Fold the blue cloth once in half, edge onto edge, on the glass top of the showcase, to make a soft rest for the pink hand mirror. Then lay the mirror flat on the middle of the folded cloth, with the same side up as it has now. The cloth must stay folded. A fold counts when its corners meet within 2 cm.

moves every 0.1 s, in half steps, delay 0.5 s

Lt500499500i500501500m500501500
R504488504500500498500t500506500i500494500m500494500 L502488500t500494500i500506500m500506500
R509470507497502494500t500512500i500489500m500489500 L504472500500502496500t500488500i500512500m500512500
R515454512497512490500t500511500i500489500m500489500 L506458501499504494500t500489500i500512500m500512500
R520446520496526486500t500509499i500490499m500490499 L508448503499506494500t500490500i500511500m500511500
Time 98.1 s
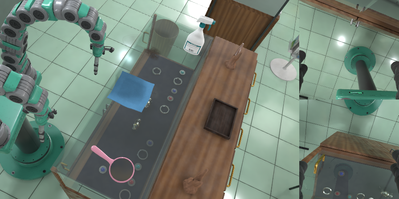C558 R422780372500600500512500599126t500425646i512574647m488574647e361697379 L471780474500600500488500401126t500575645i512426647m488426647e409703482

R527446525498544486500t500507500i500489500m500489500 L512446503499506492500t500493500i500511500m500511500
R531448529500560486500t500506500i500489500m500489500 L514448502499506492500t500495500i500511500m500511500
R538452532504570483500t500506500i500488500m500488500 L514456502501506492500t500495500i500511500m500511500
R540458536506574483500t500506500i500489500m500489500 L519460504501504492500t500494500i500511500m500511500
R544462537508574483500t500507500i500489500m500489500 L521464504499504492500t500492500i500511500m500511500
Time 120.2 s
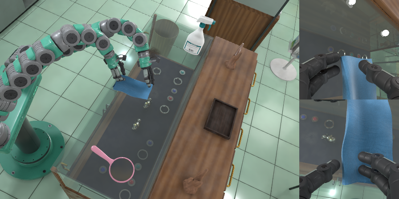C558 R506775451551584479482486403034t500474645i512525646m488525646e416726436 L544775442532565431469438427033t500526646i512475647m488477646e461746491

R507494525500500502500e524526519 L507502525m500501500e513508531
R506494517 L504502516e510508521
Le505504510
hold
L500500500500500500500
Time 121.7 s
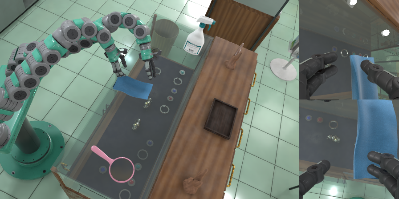C558 R505768454551584479482487403068t500457645i512542647m488541647e416724437 L543767452531566432470439427035t500526646i512474647m488475647e464748505

R491484398501502494500t500493499 L420476555503500508500
R491484396501502492500t500496499 L418478557503502508500
R494490394499504494500m500501500 L416482560503502506500
R496492394499504494500 L416488560505500506500
R501496395501502494500 L416488560503500506500
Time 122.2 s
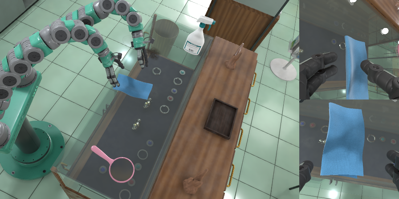C558 R501760438554582479480488403119t500432646i512568647m488568647e406714427 L530758461529567432472438427035t500526646i512474647m488475647e450730508

R500502393499502494500 L420492563503502506500
R502500393499502494500 L418494563503502506500
R502506395500504496500 L421496565
R504506395501504494500 L428496560502500504500
R504508395 L440498555
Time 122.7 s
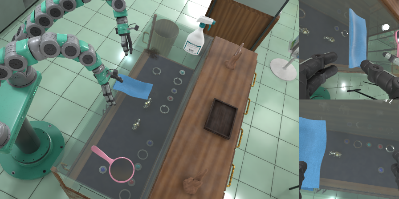C558 R500757410558579478477490403126t500425645i512574646m488574646e398706411 L507753476526569433475438426035t500526646i512474647m488475647e427714517

R506510395500502496500 L451496546
R509512396500502496500 L462498536
R509516396500502496500e502510425 L475502525
R509518396500502496500 L484502518
R513518396 L491502509500502502500
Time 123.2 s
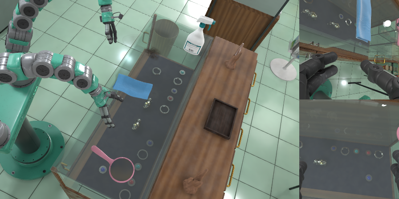C558 R501757381561576478474493404126t500425645i512574646m488574647e395704393 L486752492524571434477438425035t500526646i512474647m488475647e408707526

R513520396500502496500
R512522408
R511522420
R511520436498500498500
R508518449
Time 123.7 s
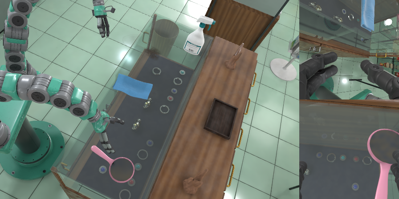C558 R504761353563575478473494404126t500425645i512574646m488574647e397706373 L476751500524571434477438425035t500526646i512474647m488475647e399705531

R506512463
R504506477
R501502488
hold
hold
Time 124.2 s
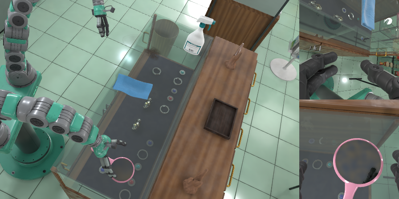C558 R507767330564573477472495404126t500425645i512574646m488574647e401711358 L476751501523571434477438425035t500526646i512474647m488475647e399705531

hold
R508506501
R514516502
R516526502
R512534501
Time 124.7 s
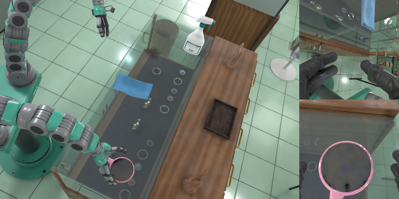C558 R508768324564573477472494404126t500425645i512574646m488574647e402712354 L476751501523571434477438425035t500526646i512474647m488475647e399705531

R506534499
R502528500
R500518500
R500512500
hold
hold
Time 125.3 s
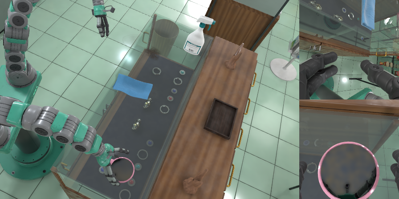C558 R511773324564573477472494404126t500425645i512574646m488574647e405715354 L476751501523571434477438425035t500526646i512474647m488475647e399705531

hold
R500504500
R500510500t500503500i500497500m500497500
R500510500t500504501i500497501m500497501
R500508500t500510503i500493502m500493502
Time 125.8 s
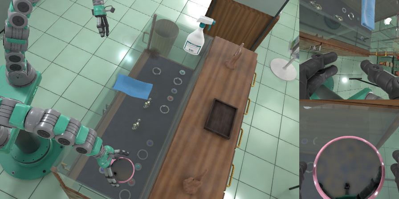C558 R511778324564573477472494404126t500425645i512574646m488574647e405716354 L476751501523571434477438425035t500526646i512474647m488475647e399705531

R500508500t500516505i500489503m500490503
Rt500517505m500488503
Rt500515504i500492502
Rt500513502m500490502
Rt500511502i500497500
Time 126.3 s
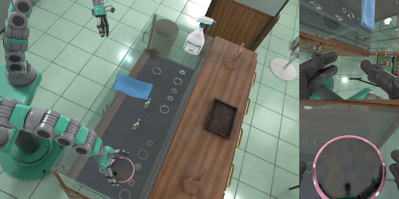C558 R511779325565573477472495404126t500425645i512571647m488572647e405716353 L476751501523571434477438425035t500526646i512474647m488475647e399705531

Rt500510501i500497500m500491502
Rt500510501i500497500m500491502
Ri500497499m500490501
Rt500510500i500497499m500489501
Rt500511500i500497499m500488501
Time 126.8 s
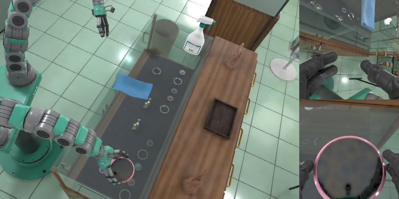C558 R511778325565572477472495404110t500436648i512560650m488566648e405716353 L476751501523571434477438425035t500526646i512474647m488475647e399705531

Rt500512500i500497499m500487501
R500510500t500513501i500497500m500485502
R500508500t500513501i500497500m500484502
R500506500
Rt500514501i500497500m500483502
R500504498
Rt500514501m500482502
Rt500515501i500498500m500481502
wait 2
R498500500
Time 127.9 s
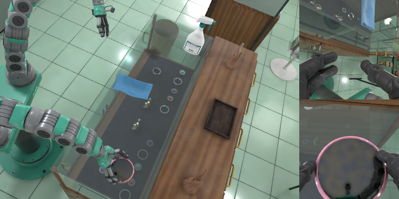C558 R512779325565573477472495404101t500440646i512550649m488565646e405716354 L476751501523571434477438425035t500526646i512474647m488475647e399705531

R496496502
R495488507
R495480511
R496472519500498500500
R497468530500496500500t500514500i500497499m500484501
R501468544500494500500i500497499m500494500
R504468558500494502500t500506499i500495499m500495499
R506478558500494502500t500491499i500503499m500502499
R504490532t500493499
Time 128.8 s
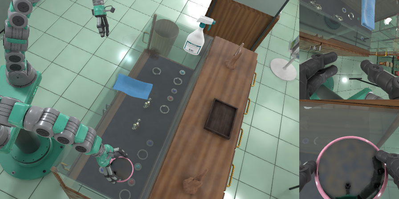C558 R511777326564573477472494404096t500443647i512549649m488563647e404715355 L476751501523571434477438425035t500526646i512474647m488475647e399705531

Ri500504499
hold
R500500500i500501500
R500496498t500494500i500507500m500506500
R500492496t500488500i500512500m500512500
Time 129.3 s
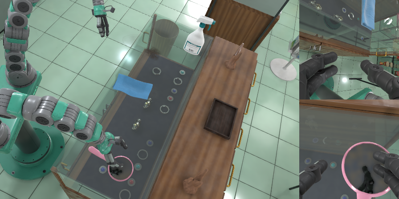C558 R511769338565573480477494403072t500456646i512545647m488545647e403711362 L476751501523571434477438425035t500526646i512474647m488475647e399705531

R497492492t500483500i500516500m500516500
R494494487t500483500i500517500m500517500
R494496481i500513500m500514500
R493498477498498500500t500494500i500508499
R493500475t500496500
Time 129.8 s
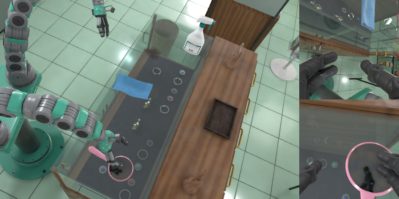C558 R511768339565573480477494403088t500447646i512552647m488552647e403711362 L476751501523571434477438425035t500526646i512474647m488475647e399705531

R493502477m500501500
R493504477i500501500
R493506477
R493506477500498500500
R494504481
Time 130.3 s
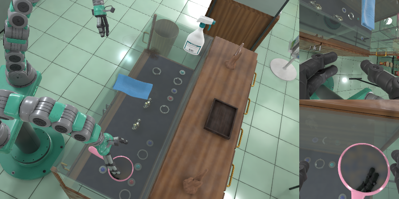C558 R510766334565573480478493403126t500427646i512573647m488574647e402711359 L476751501523571434477438425035t500526646i512474647m488475647e399706531

R494504485
R497504488
R497504492
R497502494
R500500496
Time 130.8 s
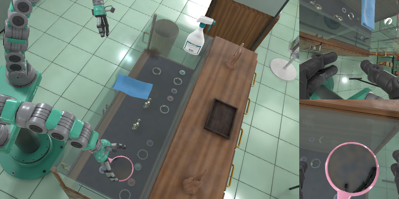C558 R508768328565573481479493402126t500425646i512574646m488574647e401712355 L476751501523571434477438425035t500526646i512474647m488475647e399706531

hold
hold
R506508501498500500500
R512516503
R513528505
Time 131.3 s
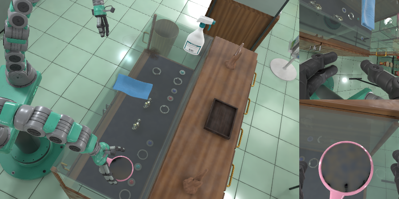C558 R507768325565573481479493402126t500425646i512574646m488574647e400712352 L476751501523571434477438425035t500526646i512474647m488475647e399705531

R510534503
R504532502
R502526500
R502516498
R502510498
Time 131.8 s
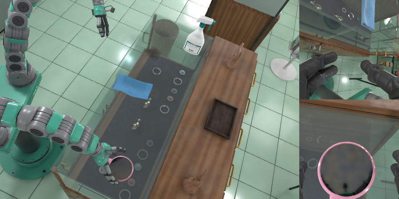C558 R509771326565573480479492403126t500425646i512574646m488574647e401713353 L476751501523571434477438425035t500526646i512474647m488475647e399705531

R500504500
hold
hold
R500504500t500502500i500498500m500498500
R500508500t500506502i500495502m500495501
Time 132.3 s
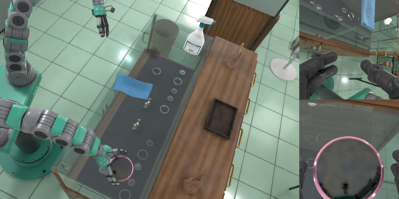C558 R510778326565573480479492403126t500425646i512574646m488574647e403716353 L476751501523571434477438425035t500526646i512474647m488475647e399705531

R498508500t500505500i500496500m500495500
R500510500t500505502i500497501m500498501
Rt500510503i500494501m500495501
R500508500t500512504i500494502m500495502
Rt500515504i500492502m500492502
Rt500515504i500493502m500492502
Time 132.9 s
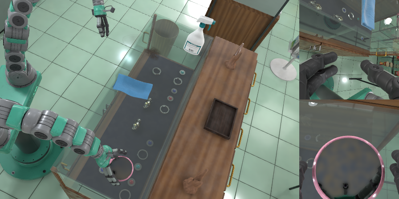C558 R510778326566573481479493402126t500425646i512571647m488571648e403716352 L476751501523571434477438425035t500526646i512474647m488475647e399705531

Rt500514503i500494501
Rt500513502m500494501
Ri500497500m500494501
Rt500511501i500497499m500493500
Rt500511501i500497499m500492500
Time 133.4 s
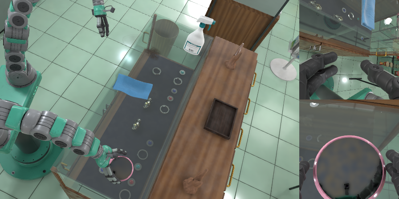C558 R510778326566573481479494402119t500429647i512564649m488566649e403716352 L476751501523571434477438425035t500526646i512474647m488475647e399706531

Rt500509501i500499499m500494500
Rm500493500
R500510498498500502500t500512501i500498500m500490501
Rt500513501
Rt500515501i500495500m500487502
R498508498t500515501i500495499m500486501
Rm500485501
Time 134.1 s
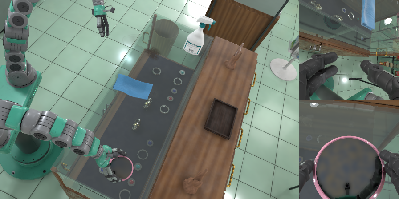C558 R510778326566573481479494402106t500436647i512555649m488563648e403716352 L476751501523571434477438425035t500526646i512474647m488475647e399705531

Rt500515501i500497499m500484501
R500506500t500516501i500497500m500482502
Rt500517501i500497500m500482502
R500504500t500517501m500481502
hold
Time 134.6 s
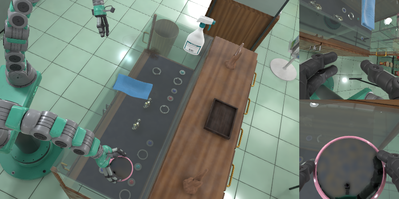C558 R510778326566573482479494402102t500438646i512550648m488563647e403716352 L476751501523571434477438425035t500526646i512474647m488475647e399705531

Rt500517501m500479502
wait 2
R498504498495500492500
R498504498494500485500
R496504500492498481500
R496504500492498481500m500481502
R496506500494500483500t500516501m500479502
R498504500494500487500
hold
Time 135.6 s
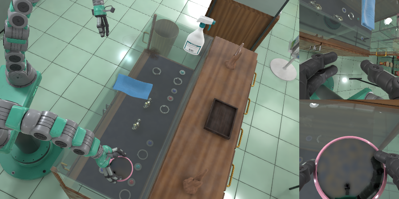C558 R510779326569570480479494403099t500439645i512546648m488564646e401716352 L476751501523571434477438425035t500526646i512474647m488475647e399705531

hold
R500498500
R498494500498500500500
R498484500
R498474502
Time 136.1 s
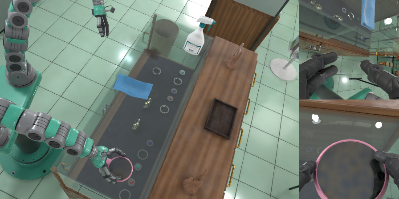C558 R510779326579557478478493403098t500440645i512546648m488565646e397716354 L476751501523571434477438425035t500526646i512474647m488475647e399705531

R499464506
R497454512500498500500
R497448527
R501450544500496500500
R509456563498494500500
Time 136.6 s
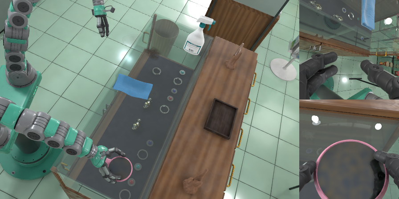C558 R509778326579557478478492403098t500440645i512546648m488565646e396716354 L476751501523571434477438425035t500526646i512474647m488475647e399705531

R513464579500494500500
R516474587500494500500e507490544
R520482588500492500500e511494543
R522488590500492500500e513496549
R522492592500492500500
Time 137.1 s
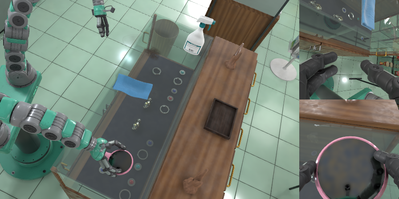C558 R509766332579557479480492402098t500440645i512546648m488565646e393711358 L476751501523571434477438425035t500526646i512474647m488475647e399705531

R520496590500492500500
R520500590502494500500i500499499m500477502
R520502590502494500500
R522502590500492500500
R522502590500492500500
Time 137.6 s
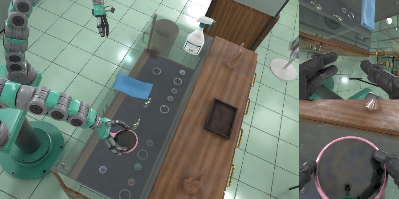C558 R513759355580557483485492401098t500440645i512546648m488565646e395708371 L476751501523571434477438425035t500526646i512474647m488475647e399705531

R522504590500494500500
R522504590500494500500
R522506590500494500500
R522508590500494500500
R522508590502494500500
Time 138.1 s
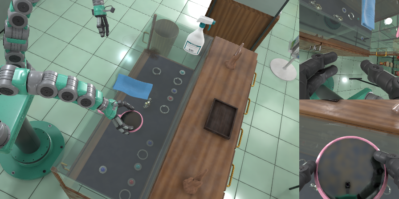C558 R518759380581557488492492401098t500440645i512546647m488565646e399709386 L476751501523571434477438425035t500526646i512474647m488475647e399705531

R522508590502494500500
R522510588
R519514582500496500500
R516512571
R512504557
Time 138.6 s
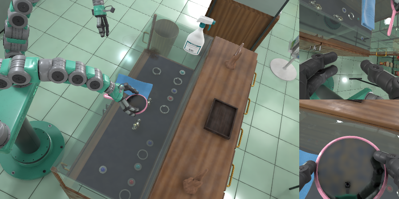C558 R524761404581557492497492400098t500440645i512546647m488565646e405712401 L476751501523571434477438425035t500526646i512474647m488475647e399705531

R511504543500498500500
R507506531
R504506522
R501502510
hold
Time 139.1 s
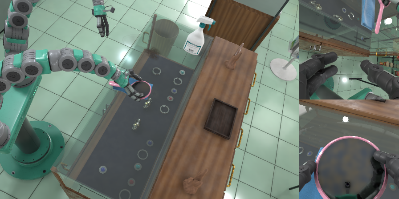C558 R529764427582558495500492400098t500440645i512546647m488565646e410718415 L476751501523571434477438425035t500526646i512474647m488475647e399705531

R500498500
hold
R500500500
R500508500
R502516500
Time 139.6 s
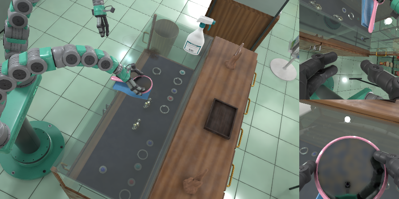C558 R531765434582558496501492400098t500440645i512546647m488565646e413721420 L476751501523571434477438425035t500526646i512474647m488475647e399705531

R502522500502500500500
R502526500
R500530500
R500530498
R500526498
R500520500
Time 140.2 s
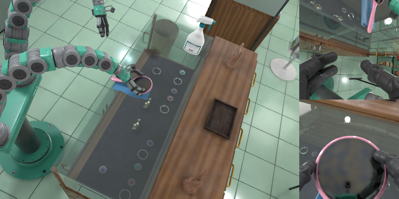C558 R531767434582557496501492400098t500440645i512546647m488565646e413722420 L476751501523571434477438425035t500526646i512474647m488475647e399705531

R500514502
R502510500
R502504500
Rt500511501m500483502
Rt500504500m500494501
